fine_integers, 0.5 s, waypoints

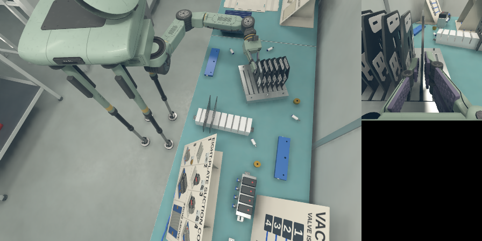R 729 35 88, 17 -95 -26, -99 -17 0, 10. Base. Camera 501 -627 947, -15 37 -91, 99 8 -13
72889,3516,8801,15385,-12956,11851,1003,0,0,0

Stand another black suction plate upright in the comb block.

72452,4925,17528,15461,-13167,11704,1000,-6,-5,0
